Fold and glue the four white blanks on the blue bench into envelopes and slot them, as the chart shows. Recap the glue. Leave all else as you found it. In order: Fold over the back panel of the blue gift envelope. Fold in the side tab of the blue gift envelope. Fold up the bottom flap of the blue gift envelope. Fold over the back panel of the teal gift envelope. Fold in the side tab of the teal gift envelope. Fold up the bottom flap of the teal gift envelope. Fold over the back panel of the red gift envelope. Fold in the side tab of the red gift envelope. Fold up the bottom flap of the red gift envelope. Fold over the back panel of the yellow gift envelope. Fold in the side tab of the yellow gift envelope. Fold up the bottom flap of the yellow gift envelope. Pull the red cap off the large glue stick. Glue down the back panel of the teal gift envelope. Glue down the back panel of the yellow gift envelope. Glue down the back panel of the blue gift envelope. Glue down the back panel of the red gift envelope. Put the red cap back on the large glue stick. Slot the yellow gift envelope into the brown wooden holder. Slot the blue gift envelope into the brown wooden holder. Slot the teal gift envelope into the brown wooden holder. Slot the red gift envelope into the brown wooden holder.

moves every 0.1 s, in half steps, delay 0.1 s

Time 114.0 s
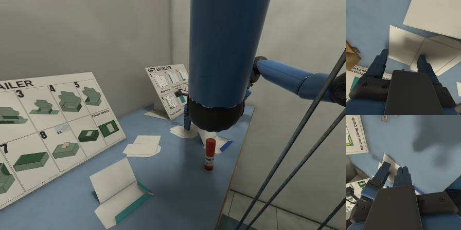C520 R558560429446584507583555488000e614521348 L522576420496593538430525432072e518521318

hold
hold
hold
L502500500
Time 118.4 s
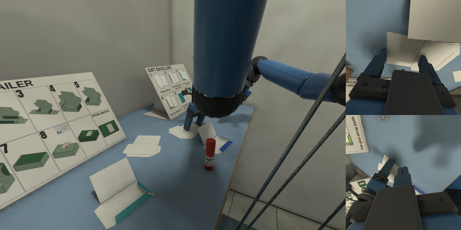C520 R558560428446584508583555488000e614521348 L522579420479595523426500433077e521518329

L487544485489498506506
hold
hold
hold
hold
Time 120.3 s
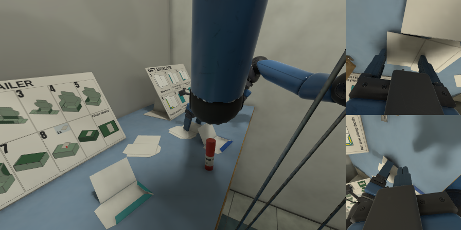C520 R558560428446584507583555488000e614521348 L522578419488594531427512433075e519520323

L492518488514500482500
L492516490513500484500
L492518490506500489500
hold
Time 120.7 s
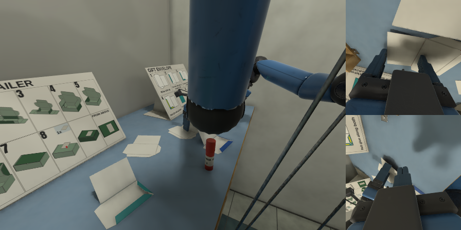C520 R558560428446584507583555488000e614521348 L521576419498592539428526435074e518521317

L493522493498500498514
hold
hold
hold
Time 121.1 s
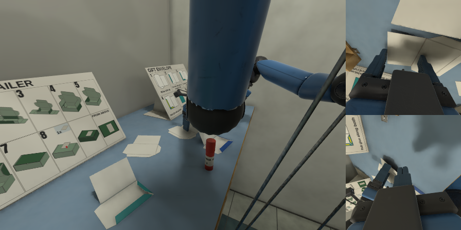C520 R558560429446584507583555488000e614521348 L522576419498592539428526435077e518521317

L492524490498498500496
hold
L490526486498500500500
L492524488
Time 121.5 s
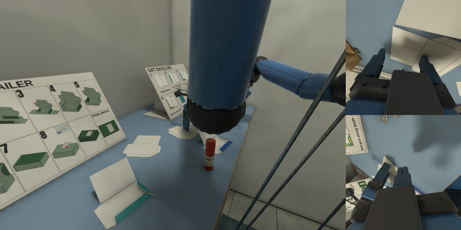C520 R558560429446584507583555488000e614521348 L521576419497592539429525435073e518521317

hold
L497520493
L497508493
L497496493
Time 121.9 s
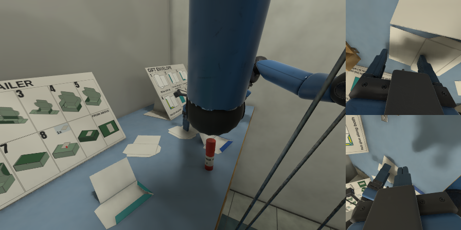C520 R558560429446584507583555488000e614521348 L521576419497592539428525435073e518521317

L497494493
hold
hold
hold
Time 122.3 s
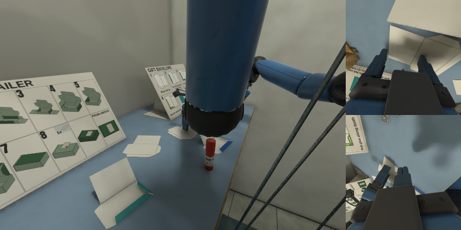C520 R557560429446584507583555488000e614521348 L520576418498592538429526435073e518522316

L508494510490500508503
L515492517479500516500
L513504515462502507500
L509518508446504494500
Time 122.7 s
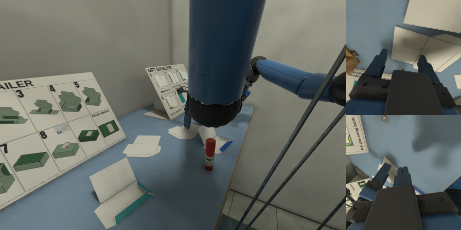C520 R558560429446584507583555488000e614521348 L523575420492597523427510432077e520518327

L505518507445502490500
L504508503467502492500
hold
L499500496500500500500
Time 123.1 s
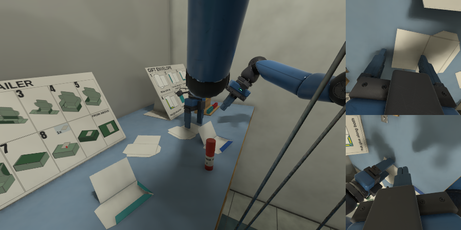C520 R558560429446584507583555488000e614521348 L524578421498600497426497433076e520511343

hold
hold
hold
hold
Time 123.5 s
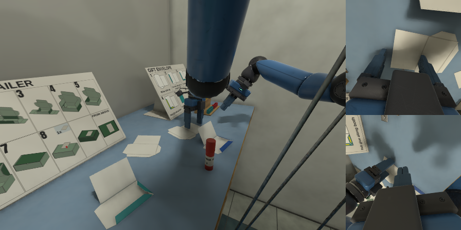C520 R558560429446584507583555488000e614521348 L523578421498600498426497433076e520512343

L500498498509502508500
L497496495515502515500
L495494493519504518500
L497494495521504518500
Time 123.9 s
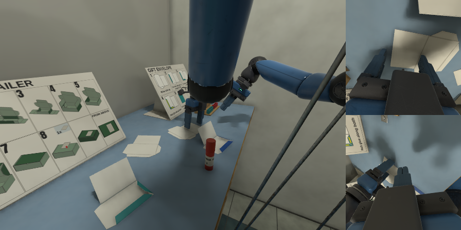C520 R558560429446584507583555488000e614521348 L523577420489599507425497434076e521515337

L497496495519504516500
L497496495517504516500
L496504497512502510500
L500512500
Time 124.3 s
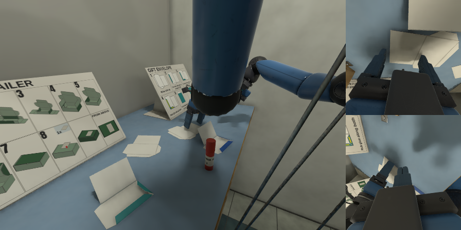C520 R558560429446584507583555488000e614521348 L522576419479596520424497435076e522517330

L500514500
L500512500
L496506497
L493504493
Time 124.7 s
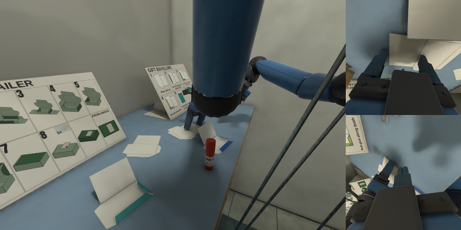C520 R558560429446584507583555488000e614521348 L522579419479595521424498435077e522518329

L490504490
L490508490
L488522490
L486536487495500503500
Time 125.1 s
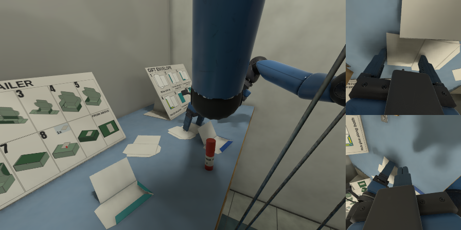C520 R558560429446584507583555488000e614520348 L521579419480595522424499435077e521518327

L485538485
L485540485
hold
hold
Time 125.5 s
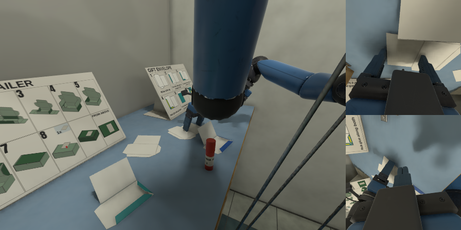C520 R558560428446584508583555488000e614520348 L521579419480595523424500435077e521519327

L488538488491498506496
L490536488
hold
L488536488491500504506
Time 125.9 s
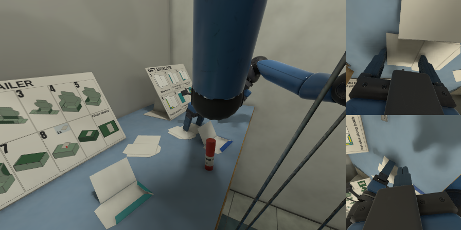C520 R558560428446584508583555488000e614521348 L521579419480595523424500435076e521518327

hold
L486536487493500507500
hold
hold
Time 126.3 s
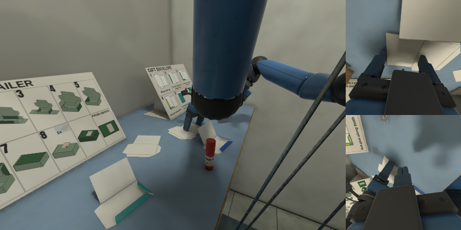C520 R558560428446584508583555488000e614521348 L521579419480595523424500435076e521519327

L490534490496500501500
L490532490498500498500
L492530490501500496500
L492530490501500494500
L492530490503500493500
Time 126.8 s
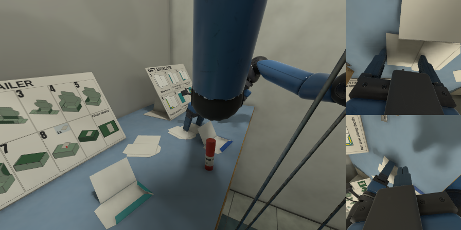C520 R558560429446584507583555488000e614521348 L521579419480595524424501435076e521519326

L490528490503500493500
L490530490503500493500
L490528490503500493500
L491526492504500491500
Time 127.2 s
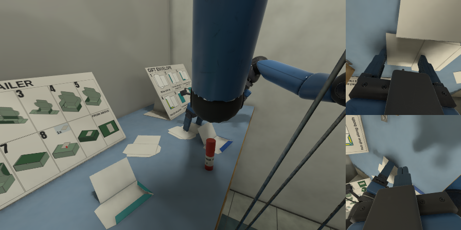C520 R558560428446584508583555488000e614521348 L521579419483595526424505435076e520519324

L491524492506500489500
L491518492509500485500
L491514492511500484500
L493512493514500482500
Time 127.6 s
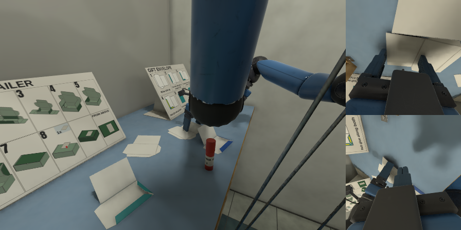C520 R558560428446584507583555488000e614521348 L521578418489595530424512436076e519520322

L493510495513500484500
L493512495508500489500
hold
hold
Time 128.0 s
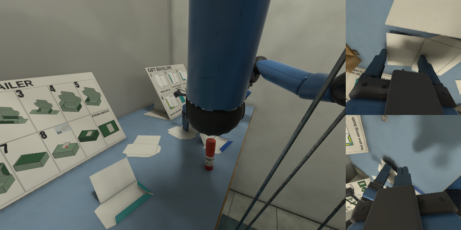C520 R558560428446584507583555488000e614521348 L521576418499592539426525437074e518522316

L493514495508500489500
L491510492516500479500
L490508490519500475500
L490508490519500475514
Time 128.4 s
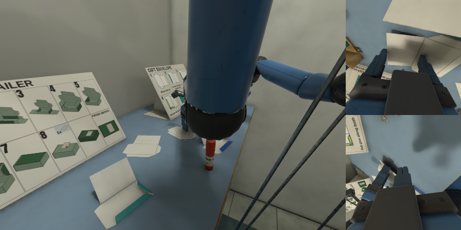C520 R558560429446584507583555488000e614521348 L520575418506590544429534439074e517522312

L490510490519500477500
L490510490516500479500
L491514492509498487500
L495516495503498496504
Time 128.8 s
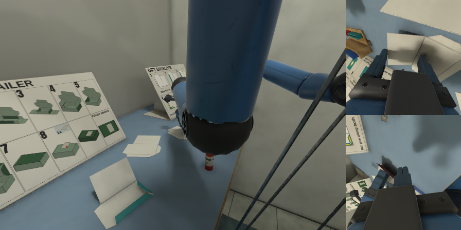C520 R558560428446584507583555488000e614521348 L520572417523578558438558447078e516523304

L492516490498500502490
L489508492
L489498492
L495488495498500502500
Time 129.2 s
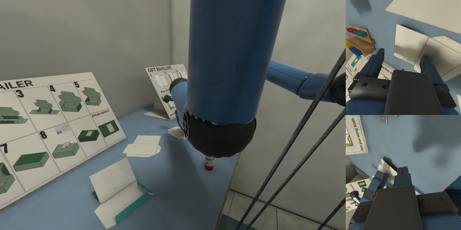C520 R558560429446584507583555488000e614521348 L519572416523578558438558447074e516523303

L500486500
hold
hold
hold
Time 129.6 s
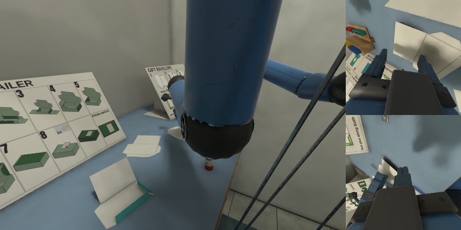C520 R558560429446584507583555488000e614521348 L518570416522578558438557447073e516523303

hold
hold
hold
hold
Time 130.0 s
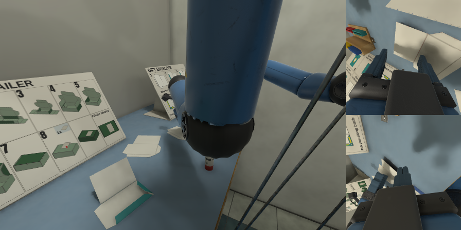C520 R558560429446584507583555488000e614521348 L518570416522578558438557447073e516523303

L506496503500500500503
L509496508497500504500
L509504508484500519500
L507514505469500535500
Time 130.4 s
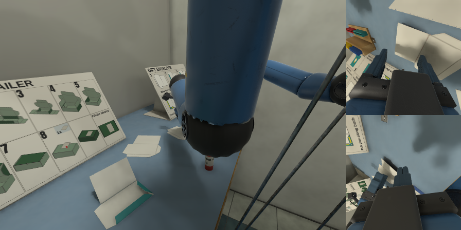C520 R558560429446584507583555488000e614521348 L520570417520580556436554445073e516523306

L509516508462500542500
L512514510460500541500
L511520508451502523500
L507528505443504501500
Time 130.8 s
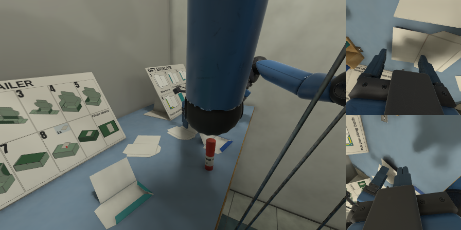C520 R558560429446584507583555488000e614521348 L522574419494595530425516435076e519519325

L504526503443504491500
L502514500465502493500
L500502500488500498500
hold
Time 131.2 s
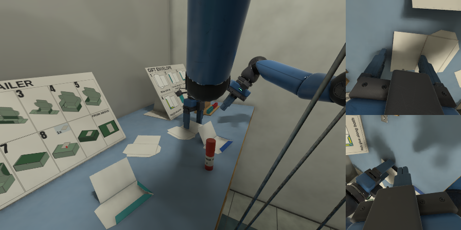C520 R558560429446584507583555488000e614521348 L522578420498600498424497435076e519512341

hold
hold
hold
L502506502495500505460
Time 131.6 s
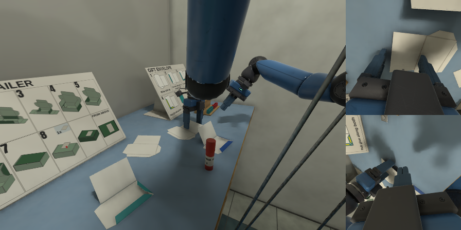C520 R558560429446584507583555488000e614521348 L522578419498600498424497435076e519512342

L504508503492500511460
L504504501495500507460
L502500498
L500496500
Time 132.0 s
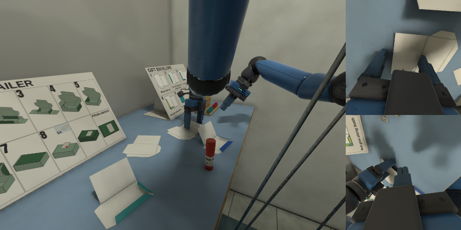C520 R558560429446584507583555488000e614521348 L523579420493600494425491435074e521511345

L500492500500500500460
L502490502502500498460
L502486500503500496463
L496472497508500491500
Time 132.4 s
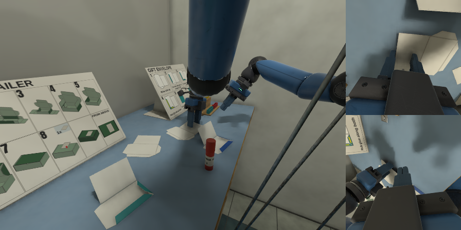C520 R558560429446584507583555488000e614521348 L523577420494600495425492435028e520511344

L491462494513500486500
L486466487511500486500
L485472483509500487500
L481476482513500486500
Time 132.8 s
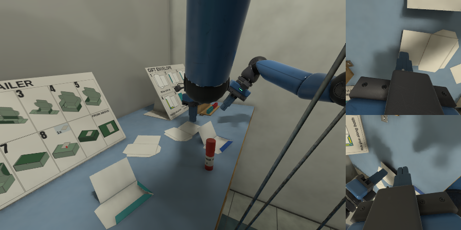C520 R558560429446584507583555488000e614521348 L521570418503600502424504435000e517515336

L477480481518500481500
L478486477521500475500
L476490475521500474500
L472496474524500472500
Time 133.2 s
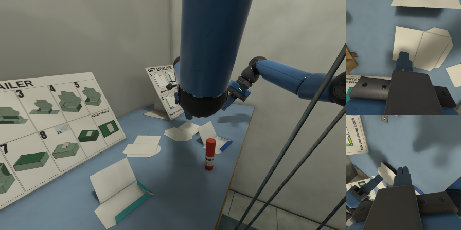C520 R558560429446584507583555488000e614521348 L516566414519597516427525437000e513519324

L470504476528500469500
L472514474531500465500
L474516477529500467500
L489504492505500495500
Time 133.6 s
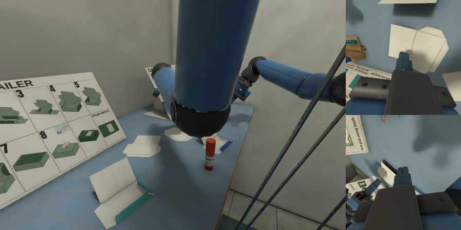C520 R558560429446584507583555488000e614521348 L510567408541584535436554445000e512522311

L508488510479500525500
L521480520461500544500
L525480519456500551500
L525482519458500547500
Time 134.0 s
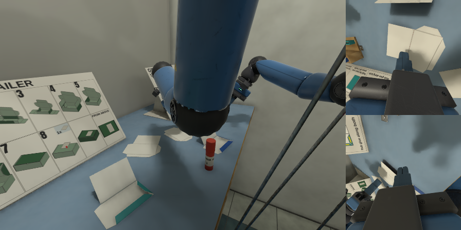C520 R558560429446584507583555488000e614521348 L512565410524595520428532438000e513520323

L519486516466498538500
L511492508481498523500
L504496501492500509500
hold
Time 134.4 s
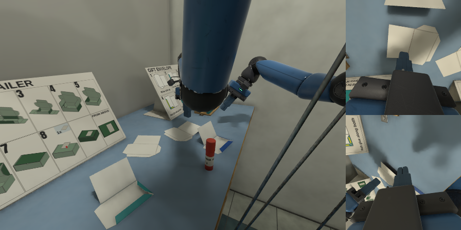C520 R558560429446584507583555488000e614521348 L515563413501600501425502434000e516516333

hold
hold
hold
L503500505500500500540
